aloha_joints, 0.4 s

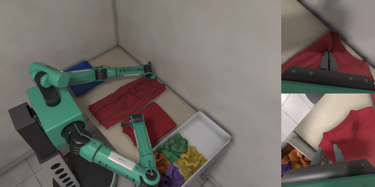R joints 73 62 -87 130 -104 86 -86, 426 -260 131, 0 0 -100, 43 90 0, 34. L joints 65 4 -58 32 32 -73 64, 849 186 24, 30 23 -93, 61 -79 0, 2. Torso joints 691. Base. Camera 31 -879 1543, 34 51 -79, 83 -56 0
[1.140, 0.077, -1.007, 0.554, 0.562, -1.270, 1.120, 0.02, 1.275, 1.081, -1.517, 2.267, -1.812, 1.500, -1.507, 0.31, 0.691, 0.000, 0.000, 0.000]

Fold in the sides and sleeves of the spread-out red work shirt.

[1.143, 0.112, -0.997, 0.616, 0.564, -1.315, 1.127, 0.00, 1.275, 1.081, -1.517, 2.267, -1.812, 1.500, -1.507, 0.31, 0.691, 0.000, 0.000, 0.000]
